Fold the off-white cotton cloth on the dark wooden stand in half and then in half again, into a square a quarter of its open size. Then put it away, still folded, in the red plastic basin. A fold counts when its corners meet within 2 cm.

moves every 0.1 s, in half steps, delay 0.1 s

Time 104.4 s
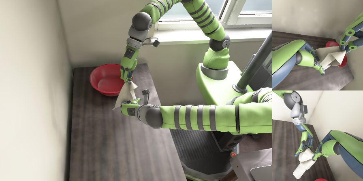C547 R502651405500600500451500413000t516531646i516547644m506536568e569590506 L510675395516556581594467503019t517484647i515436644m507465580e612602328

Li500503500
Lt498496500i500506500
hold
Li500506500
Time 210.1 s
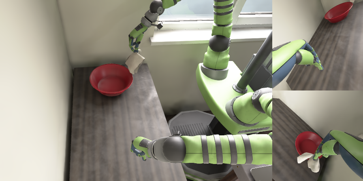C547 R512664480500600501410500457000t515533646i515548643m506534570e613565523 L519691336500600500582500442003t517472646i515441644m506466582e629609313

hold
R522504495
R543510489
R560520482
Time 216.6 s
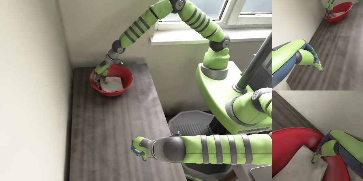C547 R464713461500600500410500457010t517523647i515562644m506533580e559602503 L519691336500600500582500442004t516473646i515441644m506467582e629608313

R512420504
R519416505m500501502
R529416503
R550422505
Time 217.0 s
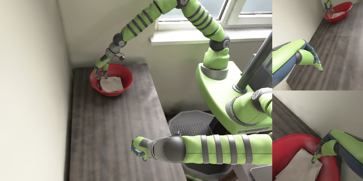C547 R467700461499600500410499457009t517524647i515562644m506533580e566593504 L519691336500600500582500442005t517474646i515441644m506467582e629608313

R571424505t499496498m500500502
R596430505
R609436506
R615442506
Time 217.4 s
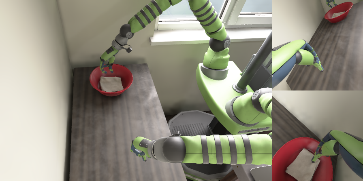C547 R479687462499600500410499457007t517525647i515562644m506533581e580580507 L519691336500600500582500442005t517474646i515441644m506467582e629609313

R615446506m499501502
R600454506
R580464504
R551476503m500500501
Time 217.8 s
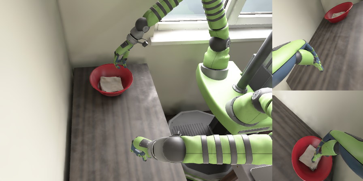C547 R496679463499600500410499457007t517526646i515562644m505534581e592572509 L519691336500600500582500442005t517474646i515441644m506467582e629609313

Ri500499500m500500501 Lt499504498
R510496502
hold
hold
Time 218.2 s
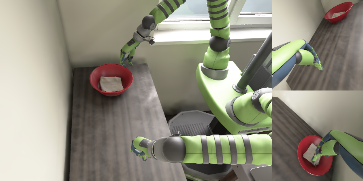C547 R502676463499600500410499457007t517526646i515562644m505534582e598569510 L519691336500600500582500442003t517472646i515441644m506466582e629609313

hold
hold
Rt498494499 Lt499506499
hold
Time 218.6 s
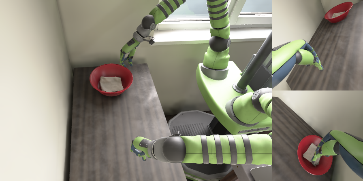C547 R502676463500600500410500457007t517526646i515562644m505534582e598569510 L519691336500600500582500442003t517471646i515441644m506466582e629609313

hold
Rt499496499
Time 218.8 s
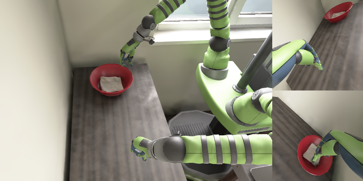C547 R502676463500600500410500457009t516524647i515562644m505534582e598569510 L519691336500600500582500442004t517472646i515441644m506466582e629609313

Rm501500500
hold
hold
hold
hold
hold
hold
Rm500500501
hold
hold
hold
Rt499496498
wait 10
Rm500501501
Rt499494498
done
